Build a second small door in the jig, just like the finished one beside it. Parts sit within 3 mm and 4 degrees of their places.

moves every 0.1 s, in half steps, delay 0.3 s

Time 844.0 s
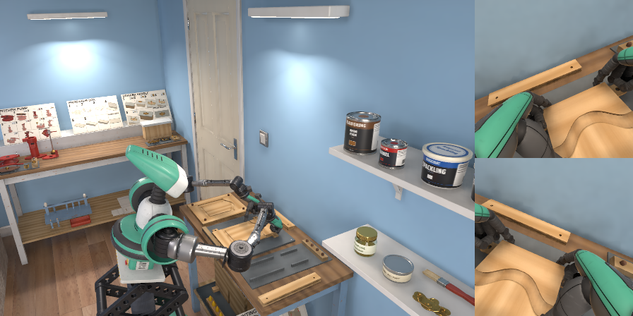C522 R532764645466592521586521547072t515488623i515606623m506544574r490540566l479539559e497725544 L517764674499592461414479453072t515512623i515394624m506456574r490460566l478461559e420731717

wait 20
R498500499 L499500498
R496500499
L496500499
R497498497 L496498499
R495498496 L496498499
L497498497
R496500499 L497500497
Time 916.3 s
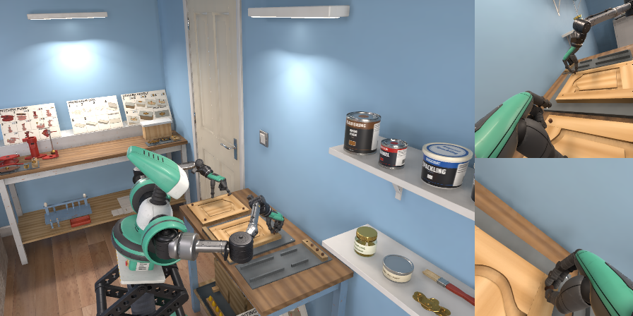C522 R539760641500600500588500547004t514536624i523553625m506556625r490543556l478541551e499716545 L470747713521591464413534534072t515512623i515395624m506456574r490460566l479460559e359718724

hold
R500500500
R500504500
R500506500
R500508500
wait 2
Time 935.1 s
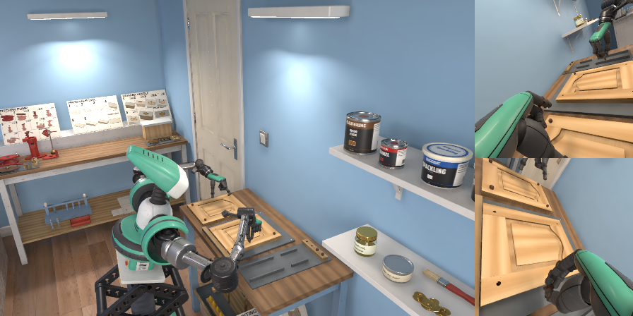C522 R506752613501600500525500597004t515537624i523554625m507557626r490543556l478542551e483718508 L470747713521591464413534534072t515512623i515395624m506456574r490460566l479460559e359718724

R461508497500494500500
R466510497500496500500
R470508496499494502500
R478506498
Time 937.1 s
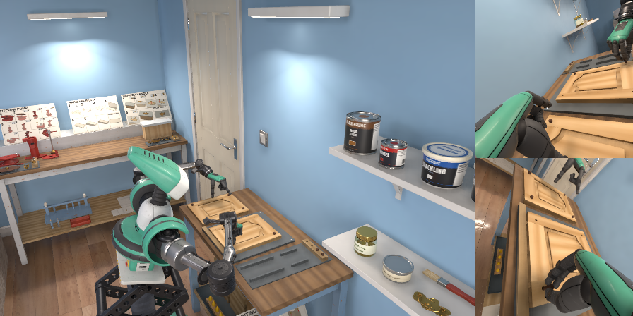C522 R487758612506600497512502599004t515537624i523555625m506557626r490543556l478542551e481718505 L470747713521591464413534534072t515512623i515395624m506456574r490460566l479460559e359719724

hold
Rt500508497i499497499
R498502501
Rt500509497
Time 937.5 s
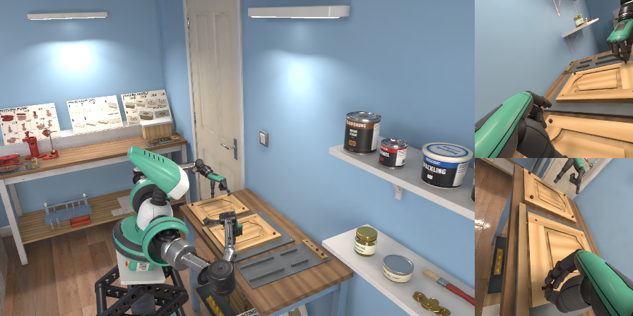C522 R487758612505600497512502599004t515536624i524555626m506556626r490543556l478542551e481718505 L470747713521591464413534534072t515512623i515395624m506456574r490460566l479460559e359719724

R498504499m500494497
R498504499
R498504499
R500504500
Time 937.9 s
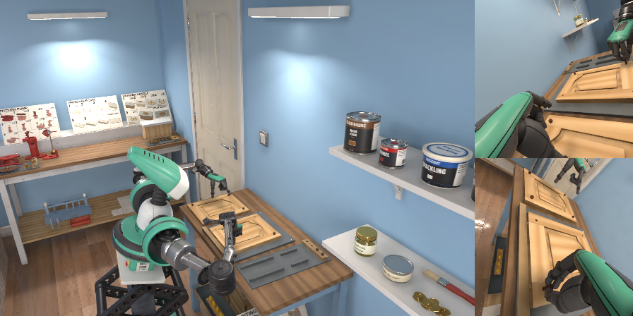C522 R487758612505600497512502599004t515536624i524555626m506556626r490543556l478542551e482719506 L470747713521591464413534534072t515512623i515395624m506456574r490460566l479460559e359719724

R500504500t500510497
R500506500i499497499
R500506500t500511497
R500504500
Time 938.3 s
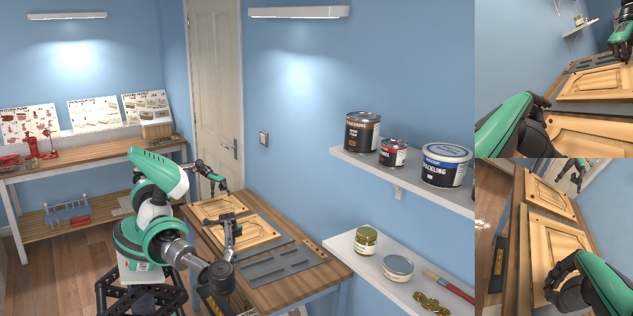C522 R487759612506600498512502599004t515536624i524555626m506556626r490543556l478542551e482719505 L470747713521591464413534534072t515512623i515395624m506456574r490460566l479460559e359719724

R498506499
R500508500
R500498500
hold
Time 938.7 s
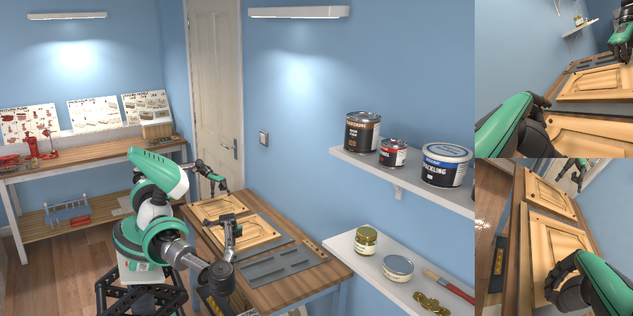C522 R487760612506600498512502599004t515536624i524555626m506556626r490543556l478542551e481719505 L470747713521591464413534534072t515512623i515395624m506456574r490460566l479460559e359719724

hold
R500498500
hold
hold
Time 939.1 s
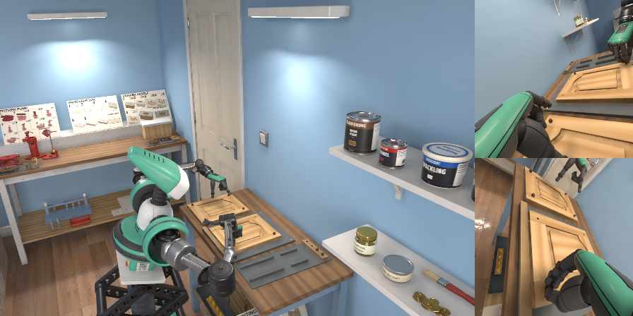C522 R487760612505600497512502599004t515537624i524555626m506557626r490543556l478542551e482719506 L470747713521591464413534534072t515512623i515395624m506456574r490460566l479460559e359719724

hold
R500502500
R500506500
R501508498
R501508498
hold
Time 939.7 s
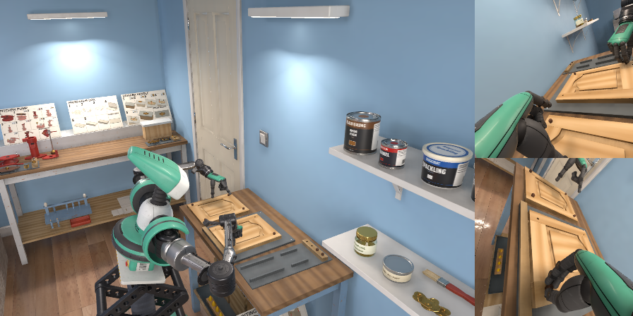C522 R487760612505600497512502599004t515537624i524555626m506557626r490543556l478542551e481719505 L470747713521591464413534534072t515512623i515395624m506456574r490460566l479460559e359719724

R498506499
hold
hold
R501506498
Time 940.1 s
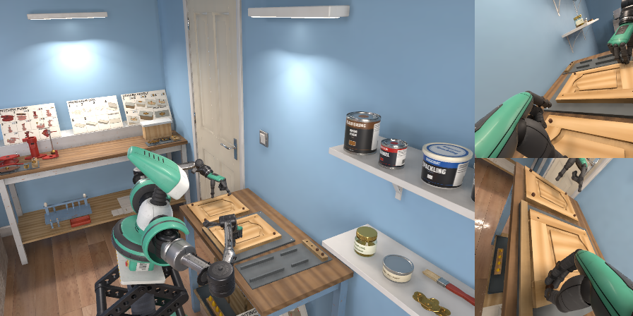C522 R487761612506600498512502599004t515537624i524555626m506557626r490543556l478542551e481720505 L470747713521591464413534534072t515512623i515395624m506456574r490460566l479460559e359719724

hold
hold
R500506500
hold
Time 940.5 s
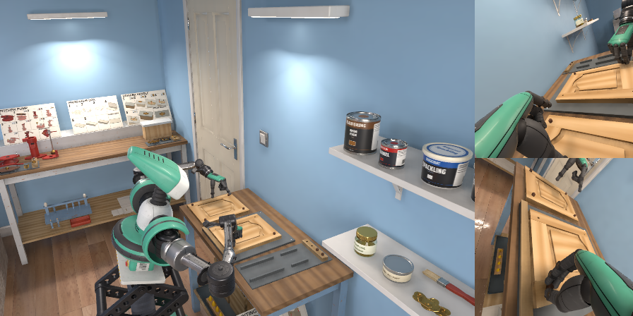C522 R487761612506600498512501599004t515537624i524555626m506557626r490543556l478542551e481720505 L470747713521591464413534534072t515512623i515395624m506456574r490460566l479460559e359719724

Rt499511496i499496498m499493496
hold
R501506498
Rt499508497i499498499m500495498
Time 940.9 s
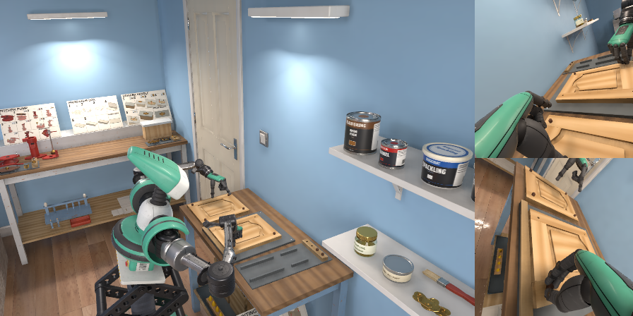C522 R487761612506600498512501599004t515537624i524555626m506557626r490543556l478542551e481720505 L470747713521591464413534534072t515512623i515395624m506456574r490460566l479460559e359719724

R501502498t500503500i500499500m500498500
R501498498t500499500i500501500m500501500
R501496498t500499500i500501500m500501500
R500492500t500498500i500502500m500502500
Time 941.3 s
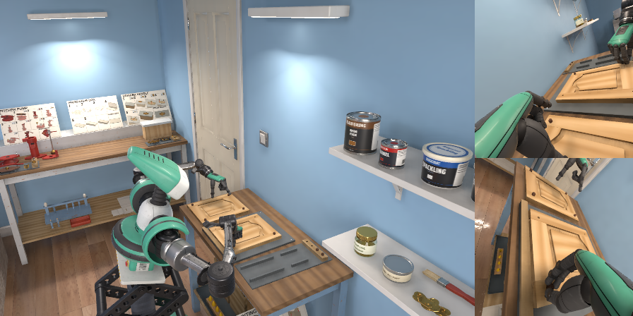C522 R487761612506600498512502599004t515537624i524555625m506557625r490543556l478542551e481720505 L470747713521591464413534534072t515512623i515395624m506456574r490460566l479460559e359719724

R500486500501500502500t500498500i500502500m500502500
R499482502503500505500t500498500i500503500m500502500
R501486504504500507500i500503500r500498504l500499503
R501490504504500507500r500499504
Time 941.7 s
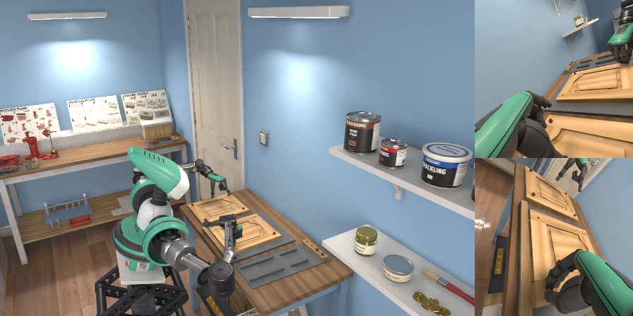C522 R487761612505600497512502599008t515535624i524557625m506559626r490543556l478542551e481720505 L470747713521591464413534534072t515512623i515395624m506456574r490460566l479460559e359719724

R501494502r500497505l501497504
Ri500501500r500499505l501498503
Rm501500500r500499505l501499503
Rl500500502
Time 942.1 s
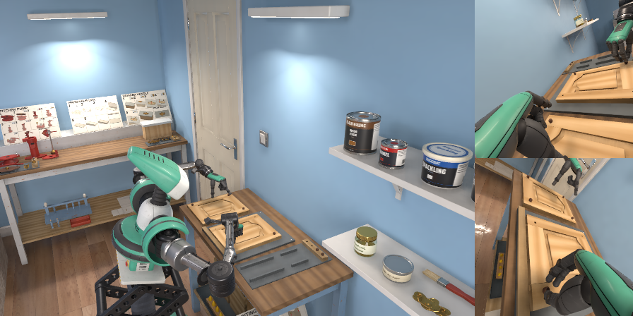C522 R487758613501600500512500599012t515533624i524560625m506560626r490541559l478541554e481719505 L470747713521591464413534534072t515512623i515395624m506456574r490460566l479460559e359719724

Rt500503500i500497500m500497500r500500502l500500503
Rt500505500i500495500m500494500
Rt500505500i500495500
Rt500505500i500495500m500494500
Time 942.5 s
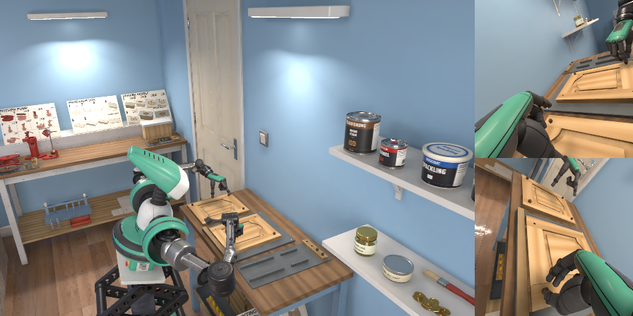C522 R487757613501600500512499599012t515533624i524561625m506560626r490540565l479539557e481719505 L470747713521591464413534534072t515512623i515395624m506456574r490460566l479460559e359719724

Rt500505500i500495500m500495500
R500500500t500505500i500495500
Rt500503499i499497499m500497499
Rt501510496i498494498m499494497r500500498l500501498
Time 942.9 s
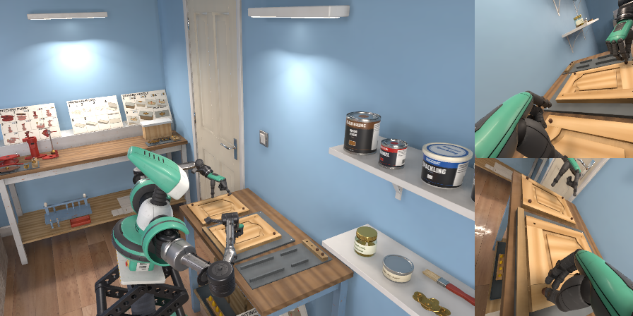C522 R487757613501600500512499599003t515538624i524556625m506555626r490540566l479539559e481719505 L470747713521591464413534534072t515512623i515395624m506456574r490460566l479460559e359719724

Rt502517493i498492496m499491495r500500497l501500497
Rt502521491i498490496m499490494r500500497l501500497
Rr500500497l501500497
Rr500500497
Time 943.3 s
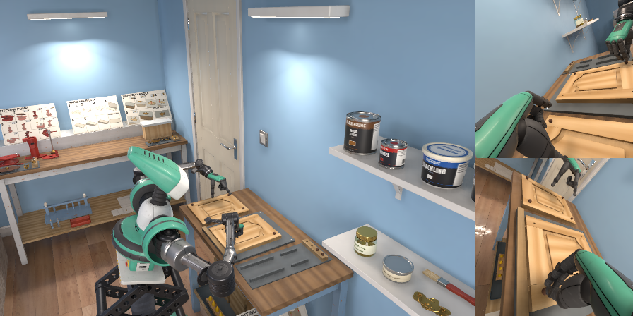C522 R487757613501600500512499599000t515543624i523551625m506550625r490540565l479539558e481719505 L470747713521591464413534534072t515512623i515395624m506456574r490460566l479460559e359719724

R500506500r500500497l500500498
R500510500r500500497l500500498
R500514500l500500498
R498514499r500501497l500501498
R498516499t502518492
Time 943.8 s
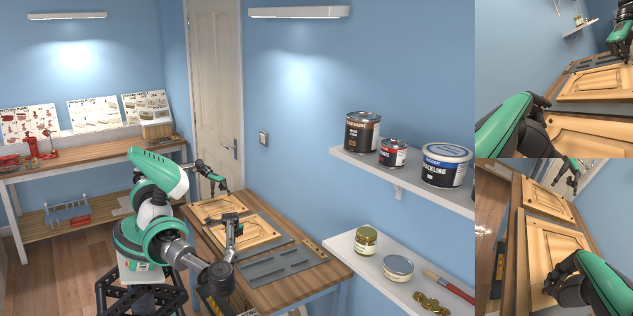C522 R487758613501600500512500599000t515545623i524550625m506549625r490540561l479539555e481719505 L470747713521591464413534534072t515512623i515395624m506456574r490460566l479460559e359719724

R501518498l500501499
Rr499501499l500501499
R500516500
R500514500r500501499l500501499
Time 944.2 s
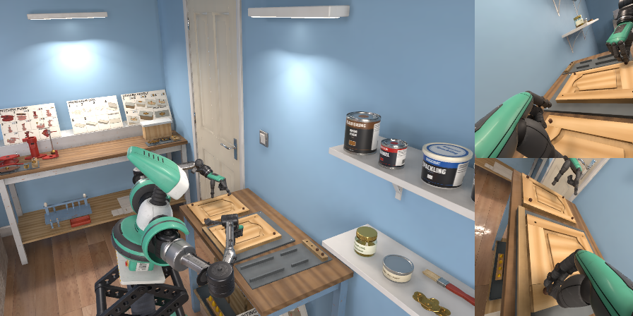C522 R487759613501600501512499599000t516545623i524550625m506549624r490541557l479540552e481720505 L470747713521591464413534534072t515512623i515395624m506456574r490460566l479460559e359719724

Rr500502499
R501516498
R501518498
hold
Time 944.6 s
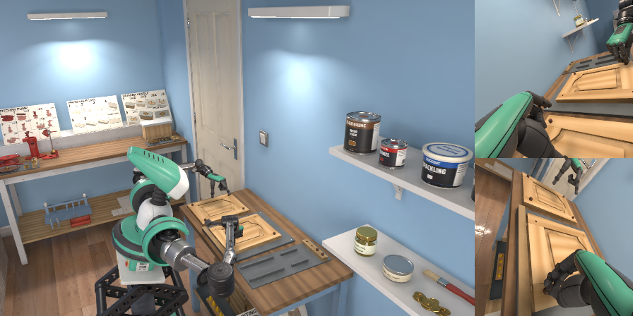C522 R487760613501600501512499599000t516545623i525550625m506549624r490541557l478541551e481720505 L470747713521591464413534534072t515512623i515395624m506456574r490460566l479460559e359719724

R500520500
hold
hold
R501518498
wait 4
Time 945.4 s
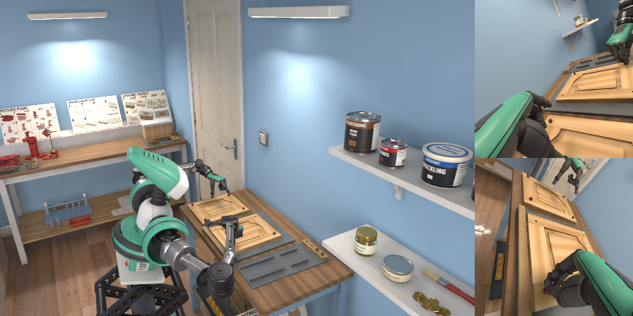C522 R487760613501600501512499599000t516546623i525550625m506549624r490543556l478542551e481720505 L470747713521591464413534534072t515512623i515395624m506456574r490460566l479460559e359719724

R500520500
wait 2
R500512500
R500504500
R500496500
R501488498
R499482498
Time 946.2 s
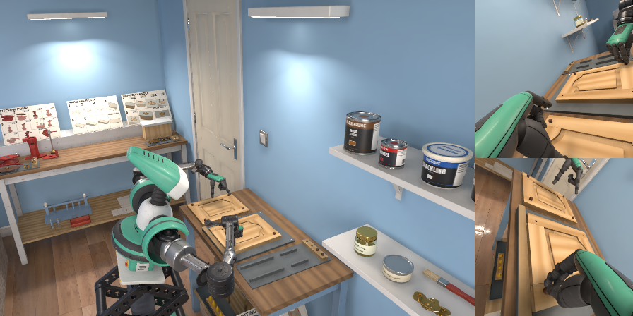C522 R487760613501600501512499599000t516546623i525550625m506549624r490543556l478542551e481720505 L470747713521591464413534534072t515512623i515395624m506456574r490460566l479460559e359719724

R498482499
R500488500
hold
hold
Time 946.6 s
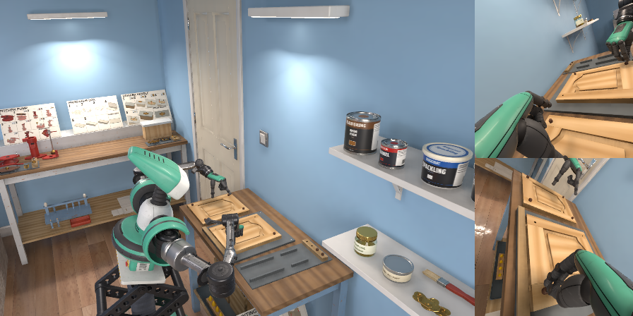C522 R487759613501600500512500599000t516545623i525550625m506549624r490543556l478542551e481720505 L470747713521591464413534534072t515512623i515395624m506456574r490460566l479460559e359719724

hold
R506500500500502500500t501515493i497493496m499493496r500500501l500500501
R515498500500504500500t500503498i498501499m500502499r500498503l501499503
R525496499500508500500t500489501i501510501m500512501r500499505l501498507
R534496499500512500500t499484502i500512501m500514501r500498505l500498505
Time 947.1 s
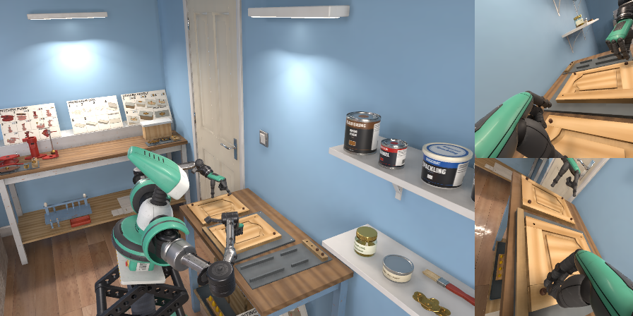C522 R487757613501600500512499599000t516545623i525550625m506549624r490543556l478542551e481719505 L470747713521591464413534534072t515512623i515395624m506456574r490460566l479460559e359719724

R546494498500514500500i500510501l500499503
R555492497500518500500t500492501i499506500r500500502l500500502
R563490497500520500500r500500502
R569488499500522500500r500500502l500500502
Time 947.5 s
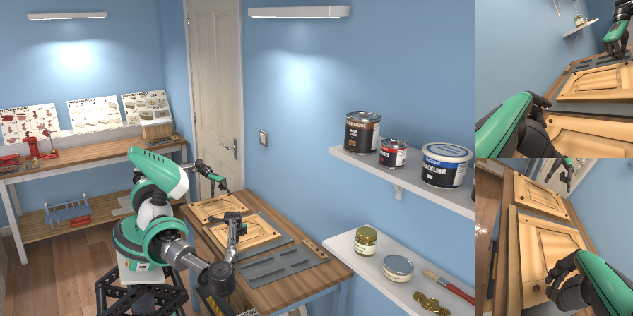C522 R492756613501600500518500598007t515537624i524559626m506559625r490541561l479540556e481719505 L470747713521591464413534534072t515512623i515395624m506456574r490460566l479460559e359719724

R571490497500522500500r500500502
R571490497500522500500r500500502e509492511
R571492499501524498500
R573492500501524498500
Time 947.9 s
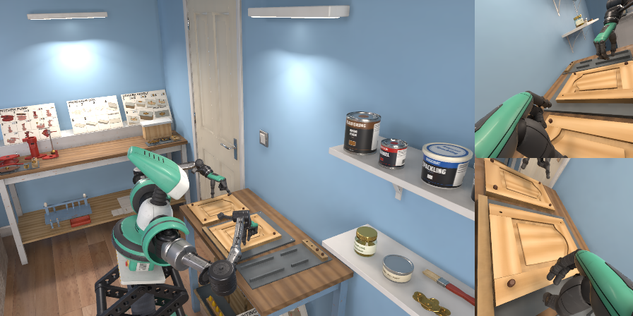C522 R505754612500600500531500595020t515530625i523564626m506564626r490541564l479539558e483719507 L470747713521591464413534534072t515512623i515395624m506456574r490460566l479460559e359719724

R571496497500522500500
R571498497500520500500
R571502497501520498500
R571502497501520498500
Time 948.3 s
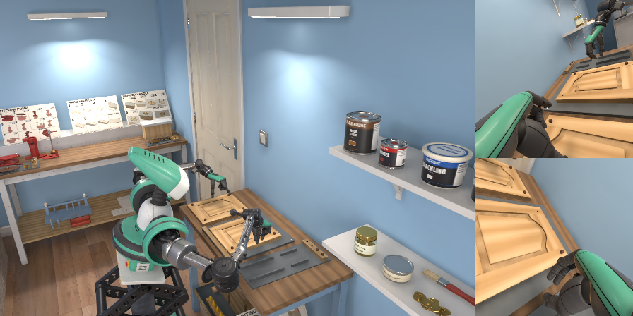C522 R521752611500600500547500588020t515529625i523564626m506564626r490541565l478539559e485718510 L470747713521591464413534534072t515512623i515395624m506456574r490460566l479460559e359719724

R571502497501520498500
R571502497501520498500
R571502497500520500500e515494527
R571504497500520500500
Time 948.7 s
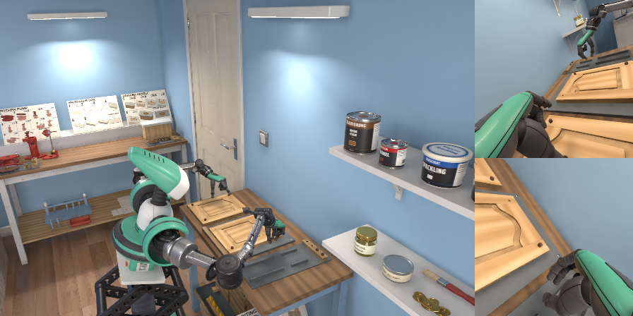C522 R536752610500600501560500580020t515529625i523564626m506564626r490541565l478539559e488719514 L470747713521591464413534534072t515512623i515395624m506456574r490460566l479460559e359719724

R571502497501520498500
R571502497501520498500
R571500497501520498500
R571500499499520498500
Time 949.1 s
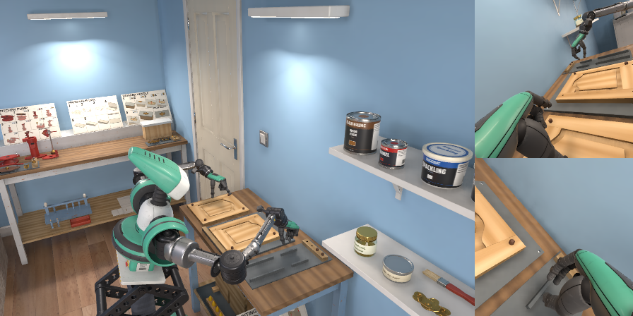C522 R550753610499600501570500571020t515529625i523564626m506564626r490541565l478539559e492719521 L470747713521591464413534534072t515512623i515395624m506456574r490460566l479460559e359720724

R571502499499520498500
R569504499501520498500
R561506498501516498500e508492544
R552510498501510498500
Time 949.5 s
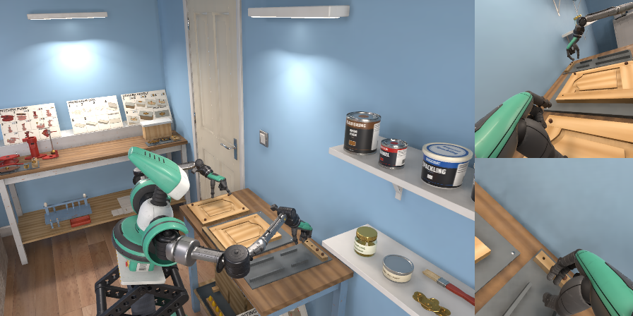C522 R568753609500600500581500559020t515529625i523564626m506564626r490541565l478539559e495719529 L470747713521591464413534534072t515512623i515395624m506456574r490460566l479460559e359720724

R542512499501506498500
R532522499501504498500
R523520500
R513520499501502498500
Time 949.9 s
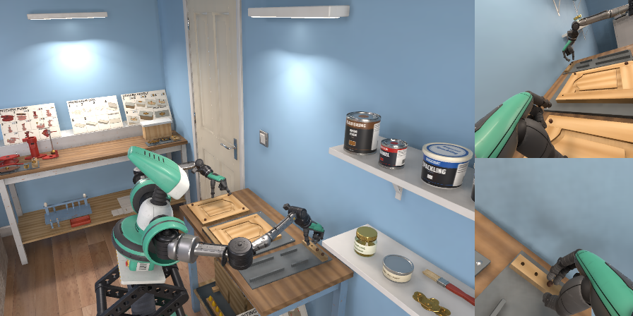C522 R581755608500600501587500549020t515529625i523564626m506564626r490541565l478539559e498717539 L470747713521591464413534535072t515512623i515395624m506456574r490460566l479460559e359719724

R504516501
R502512499
hold
hold
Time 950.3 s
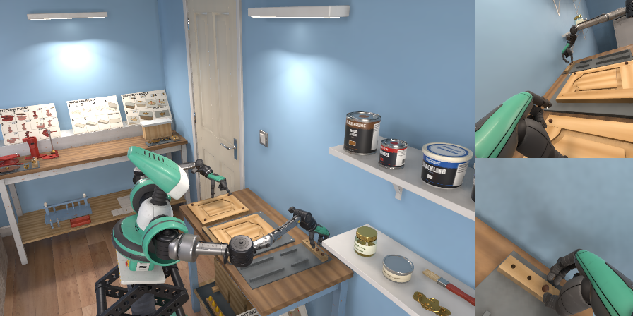C522 R586759608500600501588499547020t515529625i523564626m506564626r490541565l478539559e498719544 L470747713521591464412534534072t515512623i515395624m506456574r490460566l479460559e359719724

hold
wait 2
R500500500
R500502500
R499506502
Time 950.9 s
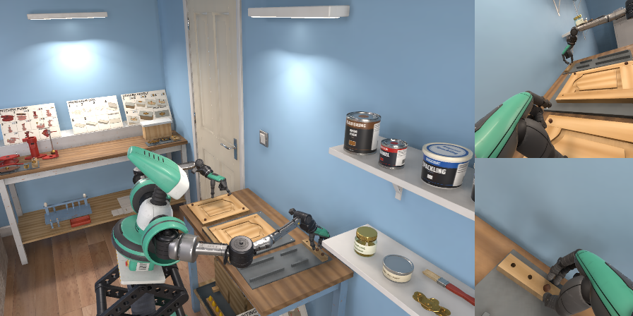C522 R587761608501600501588499547020t515529625i523564626m506564626r490541565l478539559e498720544 L470747713521591464413534534072t515512623i515395624m506456574r490460566l479460559e359719724

R499508502
R500506500
R500506500
R500504500
R500504500
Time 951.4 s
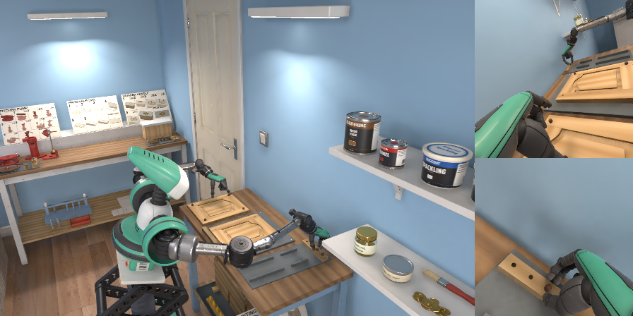C522 R587762608501600501588499547020t515529625i523564626m506564626r490541565l478539559e498720544 L470747713521591464413534534072t515512623i515395624m506456574r490460566l479460559e359719724

hold
R500502500
R500502500
R498502499
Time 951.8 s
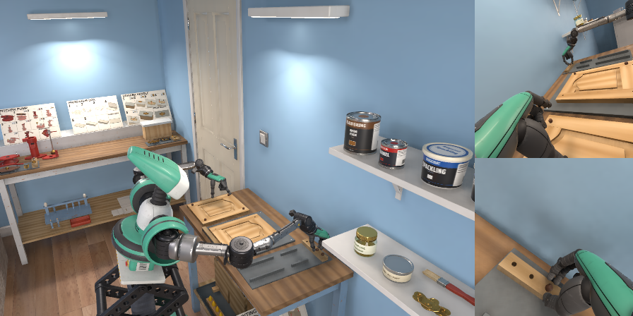C522 R587763608501600501588499547020t515529625i523564626m506564626r490541565l478539559e498721544 L470747713521591464413534534072t515512623i515395624m506456574r490460566l479460559e359719724

R498502499
R500504500
R500500500
hold
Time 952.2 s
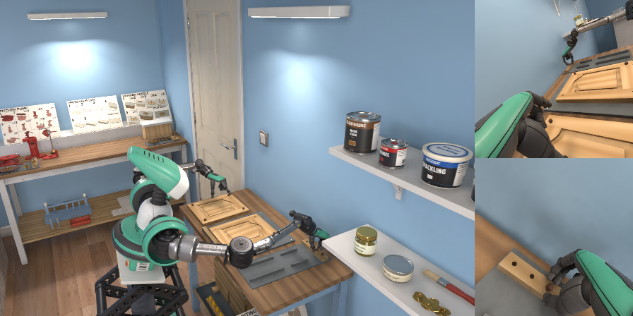C522 R587764608501600501588499547020t515529625i523564626m506564625r490541565l478539559e498721544 L470747713521591464413534534072t515512623i515395624m506456574r490460566l479460559e359719724

Rm500501500
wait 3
Rt500504500i500496500m500498501
Rt500506500i500494500m500496501
Rt500506500i500499500m500496501
Rt500501500m500494500
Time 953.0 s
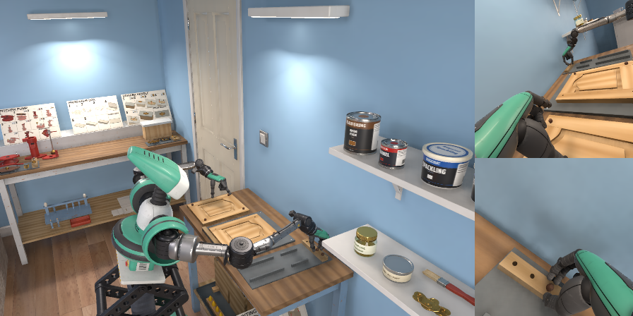C522 R587764608501600501588499547020t515529625i523564626m506564625r490541565l478539559e498721544 L470747713521591464413534534072t515512623i515395624m506456574r490460566l479460559e359719724

Rm500494499
Rm500494500
R501500498t500502499i500498499m500499499
Rt500507498i500496499m500499499
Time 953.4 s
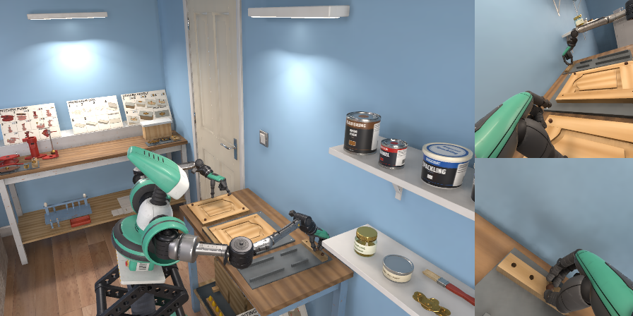C522 R587764608501600501588499547011t515534625i524563626m506559626r490541565l478539559e498721544 L470747713521591464413534534072t515512623i515395624m506456574r490460566l479460559e359719724

Rt500512497i500495499m500497498r500500497l501500498
Rt500512497i499495499m500495498
Rt500507498i499498499r500500497l501500497
Rt499505499r500500497
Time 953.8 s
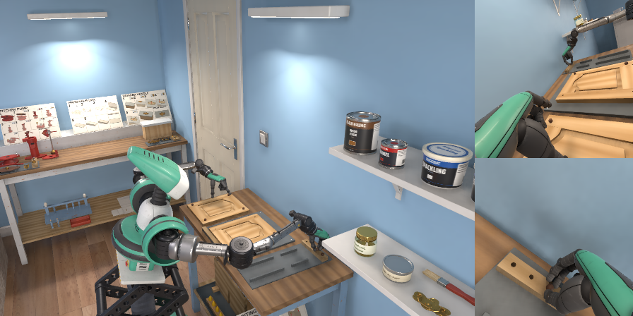C522 R587764608501600501588499547008t516536624i524560625m506557625r490541565l478539559e498721544 L470747713521591464413534534072t515512623i515395624m506456574r490460566l479460559e359719724

R500498500i500499500l500500498
R500496500t499505498r500500497l500500498
R500492500l500500498
R500490500r500501497l500501498
